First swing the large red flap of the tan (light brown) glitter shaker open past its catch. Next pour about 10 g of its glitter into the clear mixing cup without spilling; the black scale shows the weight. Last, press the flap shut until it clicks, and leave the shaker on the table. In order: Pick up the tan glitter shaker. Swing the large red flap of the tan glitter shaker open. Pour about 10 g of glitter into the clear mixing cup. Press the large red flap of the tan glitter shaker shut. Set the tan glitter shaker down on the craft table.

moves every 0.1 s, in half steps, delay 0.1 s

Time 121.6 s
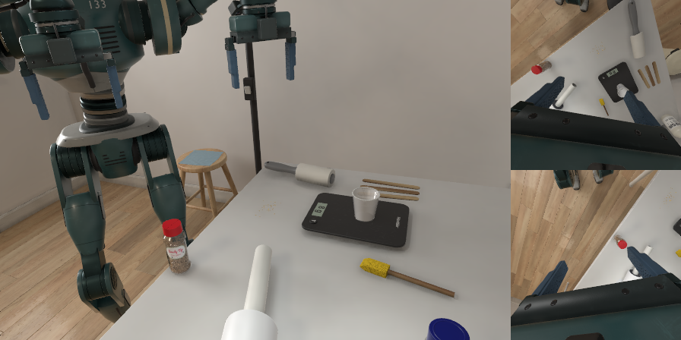C524 R425535401500600500594500533110e351495398 L504535434500600500594500533110e512469507

hold
L501500501500498500500
L506502503499494501500
L514508506494484506500
L524512510490474507500e508514531
L533518513487464510500e508516542
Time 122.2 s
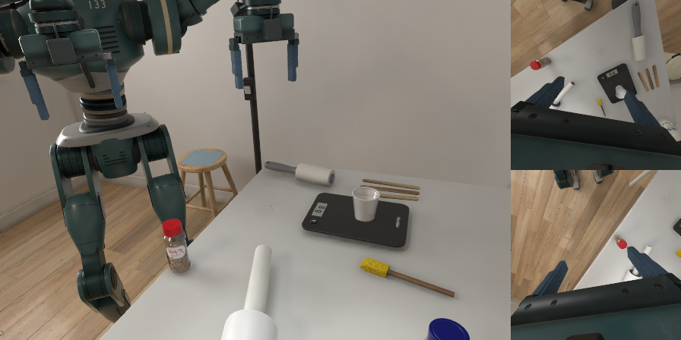C524 R425535401501600500594500533110e351495398 L506536434497600497591504541110e513470509

L535526516484454516500e511528551
L535534518484446521500e513540558
L532544516482442527500e513552561
L524552510482438532500e513566558
L510560504482434538500e510574555
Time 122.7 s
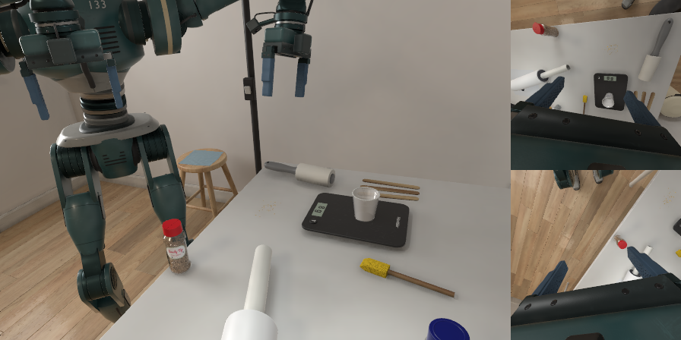C524 R425535401501600500594500533110e351495398 L515545439484596477558528576110e516479523

L497566494484434544500e507582544
L480568483487436549500e503590537
L465566470489436554500e500592520
L445560456493440558500
L431554448496446561500e496592490
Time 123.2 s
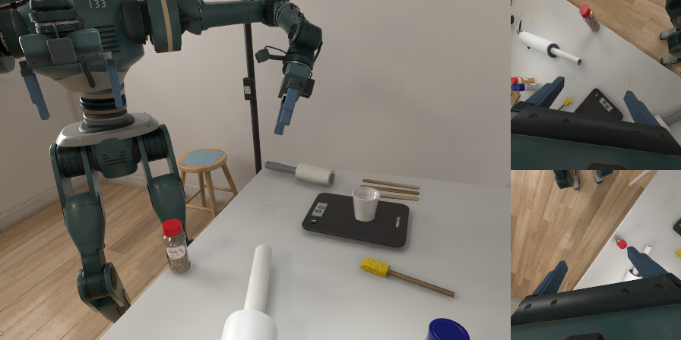C524 R425535401501600500594500533110e351495398 L510563434466579449485549586110e517502534

L420542439497456559500e496566479
L412532438501462558500e494564472
L407522440503470557500e490566465
L410514443504476550500e490558462
L412508449506482542500e490548459
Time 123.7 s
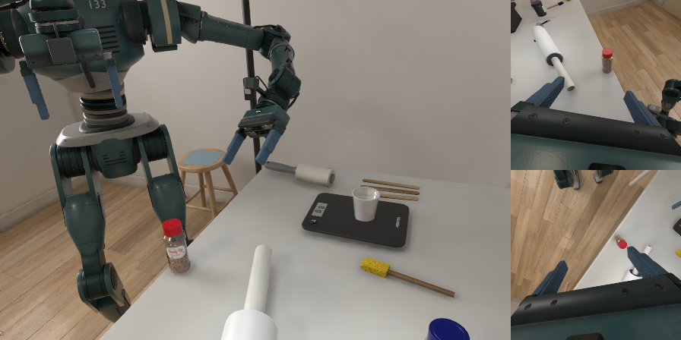C524 R425535401501600500594500533110e351495398 L487573417450555433434526571110e515525528

L421500457506488537500e492536463
L435498469504492530500e492526469
L453498479504494521500e493520476
L472498486501498513500e496512484
L486498494500500506500e499504493
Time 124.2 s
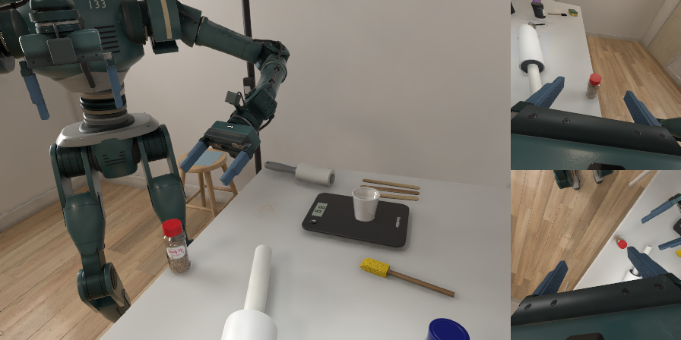C524 R425535401501600500594500533110e351495398 L470573407443543431424503565110e513535519

Le500500497
L500500500
hold
hold
R500502500503502500500 L500506500
R503504500506506500491 L499514499500500500492
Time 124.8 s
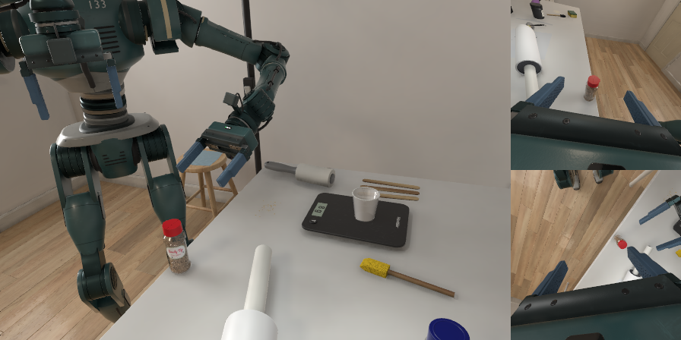C524 R425535401500600500594500533110e351495398 L468573406442542430424501565110e513536518

R504508499511512497500 L496530496
R507512499518518496486 L494546494500500500490
R510516496523522497500 L493556493
R511516494525524497492 L492562491500500500494
R511516494527524496500 L493562493
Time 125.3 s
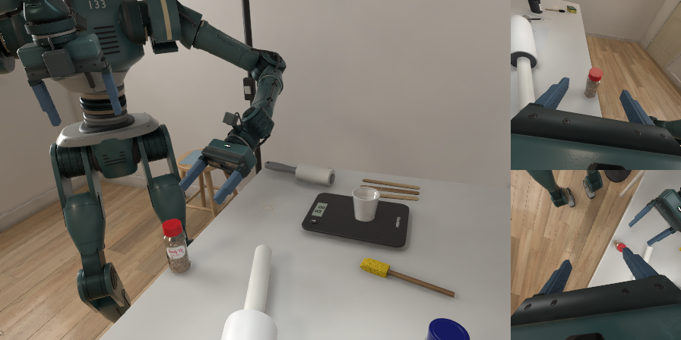C524 R427538400504599515598494518089e351499398 L467584405441542431424501565090e510542516

R511514494525526494493 L493560493
R510514496524526496500 L496548493
R508514494524524496500 L499534496
R507512496520518497500 L500518497
L499506499501498499503
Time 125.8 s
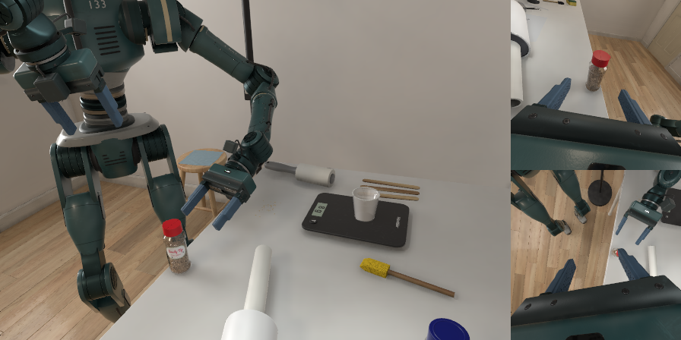C524 R430542398513592536599489492078e351506397 L466597403441542431424501565088e504551513

hold
L501500501500500500495
hold
hold
R501500499501502499492 L499500499
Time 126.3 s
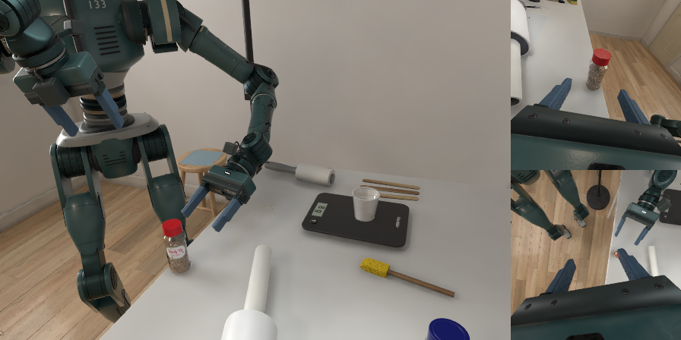C524 R430543398514591538599489490078e351507398 L466597403442542430423501564085e504551513

R506506497510512499500 L494504494
R508512494520520497488 L489508486500500500492
R510516493527524496500 L479516473
R511516494527526496492 L472522463500500500494
R514516494525526497500 L469526463
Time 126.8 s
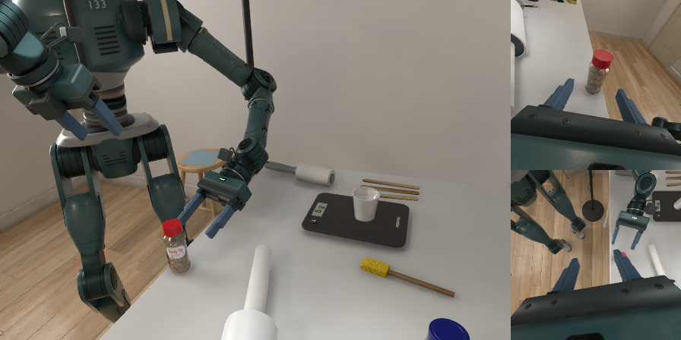C524 R432545397523584549596490473059e350511398 L462600399442542431424501565073e502553510

R514514494524524496493 L470528465500500500495
R513514493525526494500 L466530466
R513512490527526496492 L465526467
R513512490527526496500 L472518474
R513514493524524496492 L483510483500500500460
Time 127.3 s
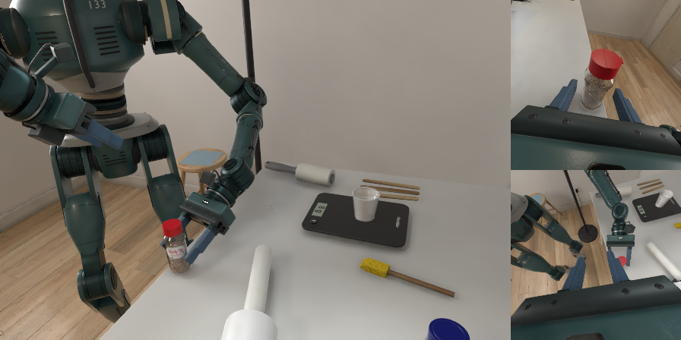C524 R435549395537571560587495451040e349519399 L454607390441542431424501565066e494560499

R514514492524526496500 L492506491500500500460
R513514490527526496493 L499502499500500500460
R513514490527526496500 L500500500500498500460
R513512490525526494492 L500498500500498500460
R514510489525524494500
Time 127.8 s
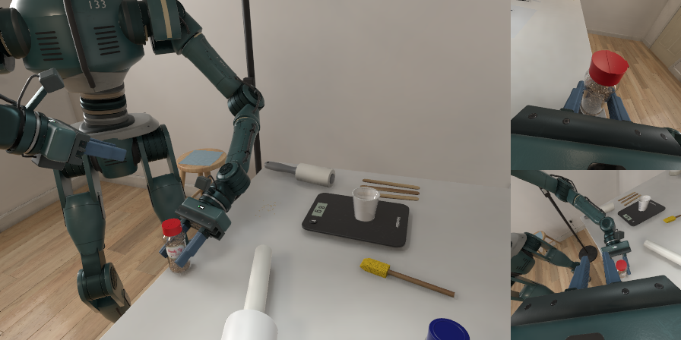C524 R439553393557552564571509430020e346527400 L452608387442542430423501564040e492561497

R513512487525524497493
R513512487525526497500 L500500500
R510510490524524496500
R506506494514514497500
hold
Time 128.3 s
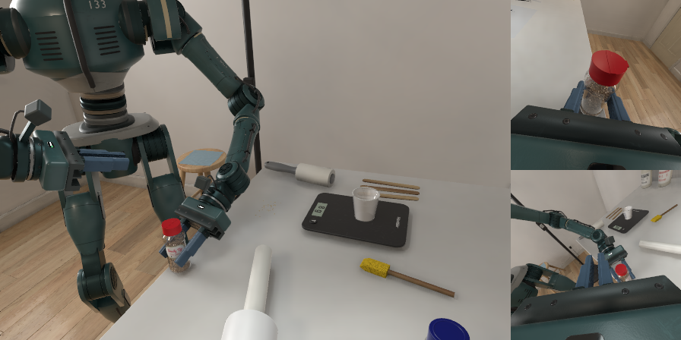C524 R442556390572536560555524420009e343535403 L452608388442542430423501564040e492561497

hold
R500500500500500500500
R501502499501502499497 L500498500
R506504494510510499500 L500490500
R507508490517518497495 L500480500
R507508490517516497500 L501466501500502500500
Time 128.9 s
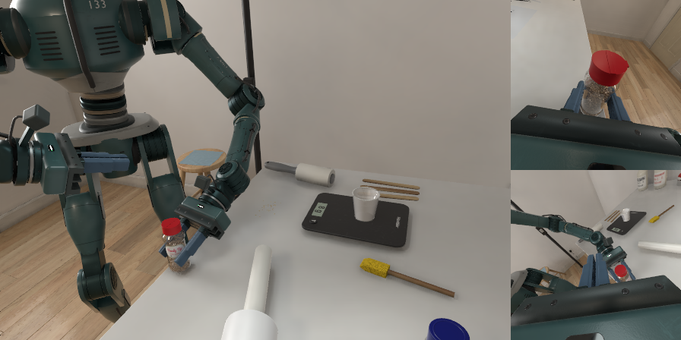C524 R443556389574533558552527419003e342536404 L452607388442542430423501564040e492560497

R504508496510510499500 L507452507
R504516507504506499500 L521448521500506500500e538466516
R503528520 L537452534500512500500
R504546535 L545458545500514500500
R507560547 L545468551500516500500
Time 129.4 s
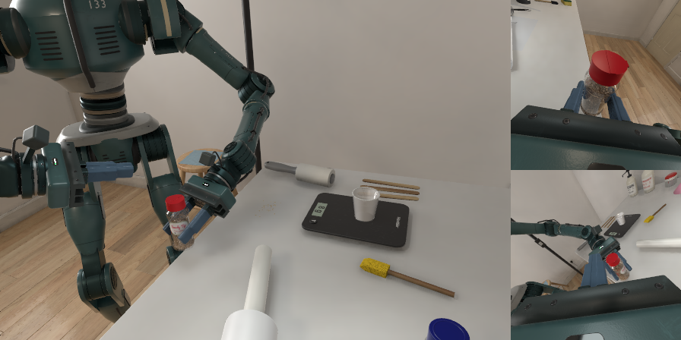C524 R444561390580527554545533417000e340541406 L456595392439542433427501568040e501553501

R511562557 L537478542500514500500
R515556558 L524488527500508500500
R531540551 L511494511
R545522543
R552512538
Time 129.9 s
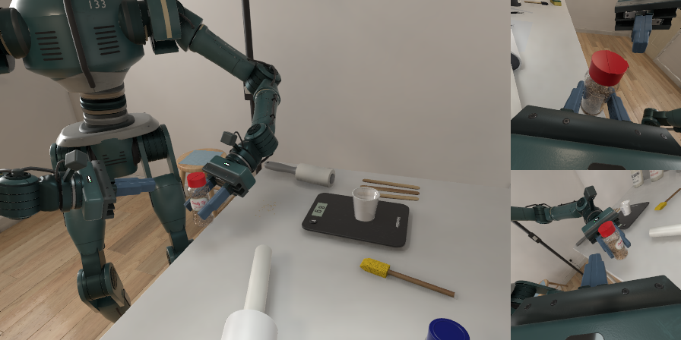C524 R448575404580527554545533417000e340550412 L464590401433542439433501574040e505549508

R549506533
R541502524 L500500500
R528502514
R514500506
hold
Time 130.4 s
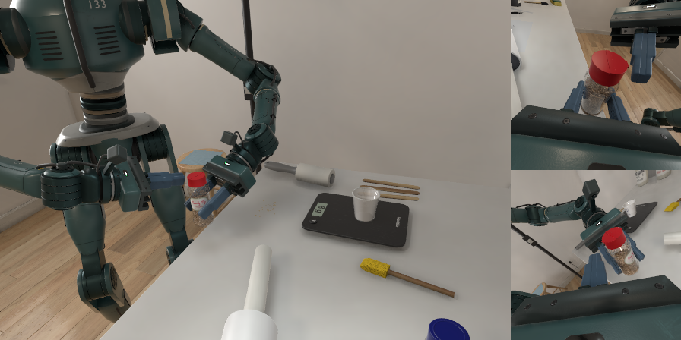C524 R460577412580527554545533417000e349552415 L464590401433542439433501574040e505549508

hold
R500500500
hold
R507498496
R513494490
R514492489
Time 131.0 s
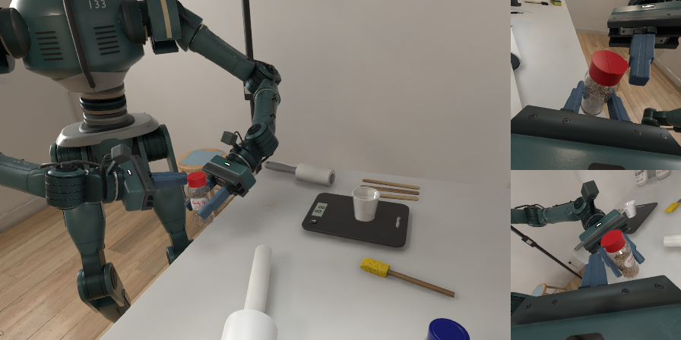C524 R462577412580527554545533417000e350551415 L464590401433542439433501574040e505549508

R511492492
R506490494
R501490496
R501488496
R504484496
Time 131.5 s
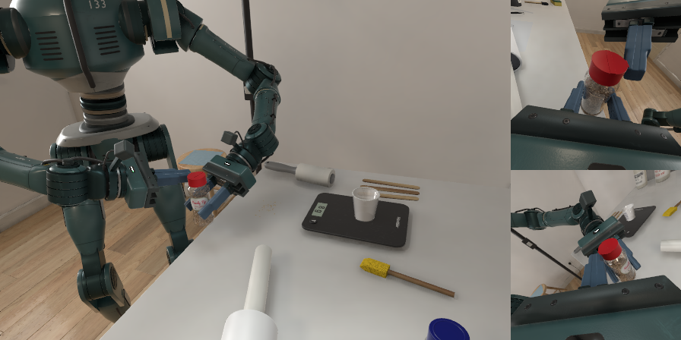C524 R464575410580527554545533417000e353549414 L464590401433542439433501574040e505549508

R504480496
R506480494
R504482496
R504480496
R507482493
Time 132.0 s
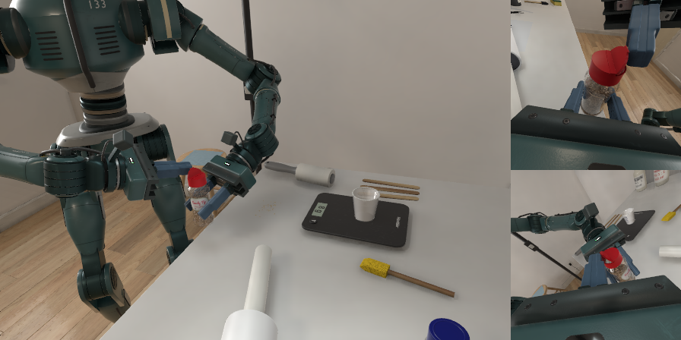C524 R465570409580527554545533417000e353547413 L464590401433542439433501574040e505549508

R509488489
R510494490
R511498492
hold
R503500497
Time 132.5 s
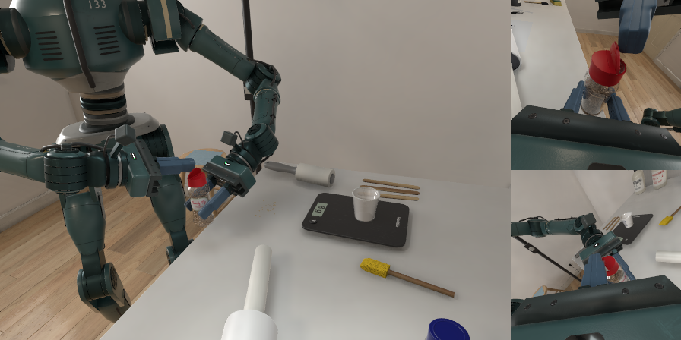C524 R467567407580527554545533417000e357545412 L464590401433542439433501574040e505549508

R501500499
hold
hold
hold
R494498500
R489494500
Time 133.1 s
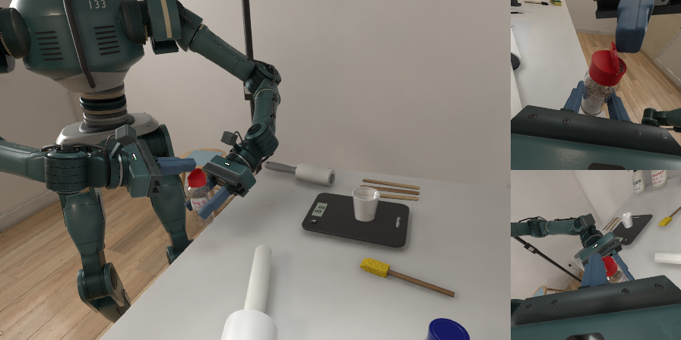C524 R468567406580527554545533417000e357545412 L464590401433542439433501574040e505549508

R477492494 L507498501
R463492486 L517498503499498499500
R452492477 L541498504497492492500
R449494472 L565496506496488487500
R459496476 L589490507494484483500
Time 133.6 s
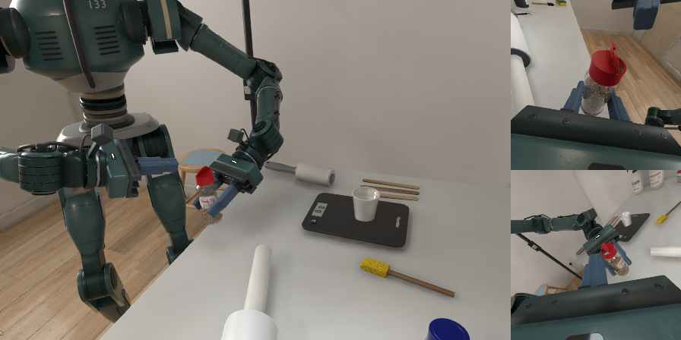C524 R459565402580527553545533417000e350545410 L471590402437544436430505571040e506547510

R475498483 L602490506493482482500
R487500490 L603486510492480480500
L599484514492480480500e520464534
L600484516493480479500
L603486516493480479500
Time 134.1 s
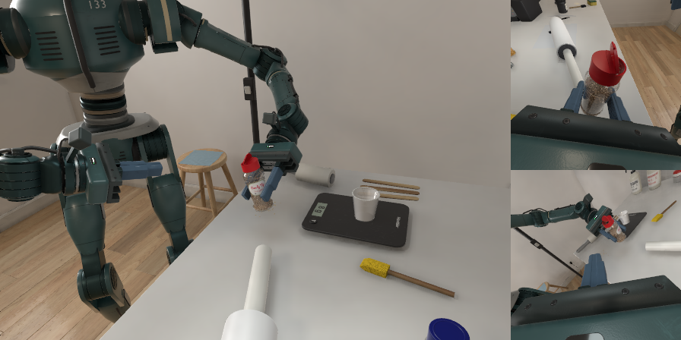C524 R453565399580527554545533417000e345545409 L498586405458549423421523557040e511539519

L603486513492480480500
L605486512492480480500
L605492512493480479500
L605500514494480480500
L607506514493478479500
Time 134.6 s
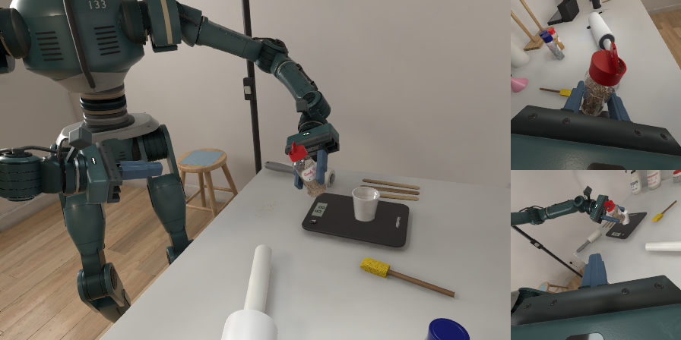C524 R454565399580527554545533417000e345545409 L524583409481549415419541542040e513534525

L606508513492478480500
L603506510492480480500
L605504509493480479500
L606502510493480479500e492520475
L606502513493480479500
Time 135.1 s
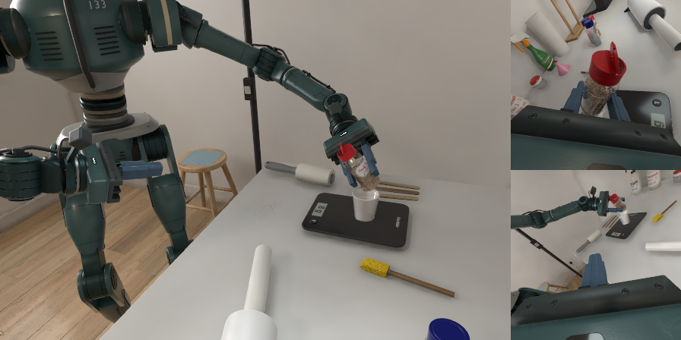C524 R454565399580527554545533417000e345545409 L556585413510544411423560521040e510540523

R500500500 L596506514493482479500
L579512511494484475500
L551520509496490470500
L525524506499494467500
L510526501501498465500
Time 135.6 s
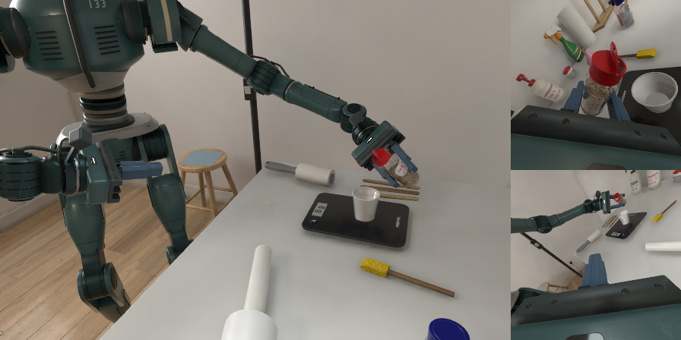C524 R454565399580527554545533417000e345545409 L577588417531534411438578508040e506548514

L501520499501500465500
L496512499500500463500
L496500499500500463500
L496492499501500465500
L494490500501500467500
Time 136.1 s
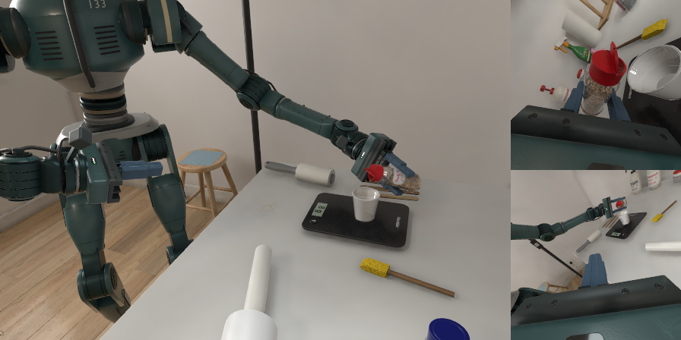C524 R454565399580527554545533417000e345545409 L577591417541523412468594509040e498557510

L494492500501498476500
L497494497500498486500
L499498499500500494500
hold
hold
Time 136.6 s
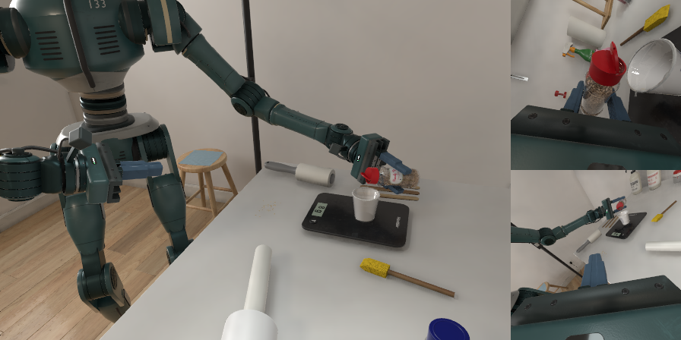C524 R454565399580527554545533417000e345545409 L576590417545517412483598510040e493561509

hold
hold
hold
hold
hold
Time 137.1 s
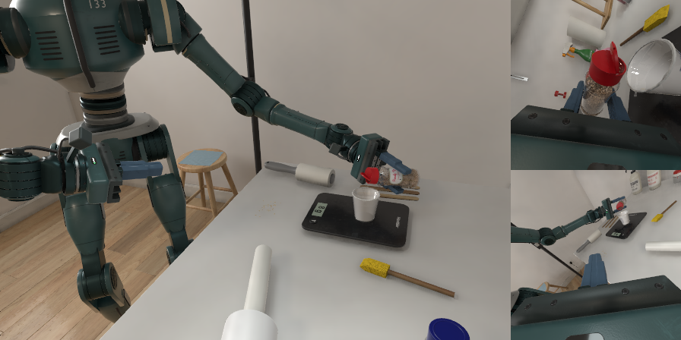C524 R454565399580527554545533417000e345545409 L576590417545517412482598510040e494561509

L501494499500500486500
L501490499501500473500
L499490501501500467500
L497486503501500467500
L493486501501500467500
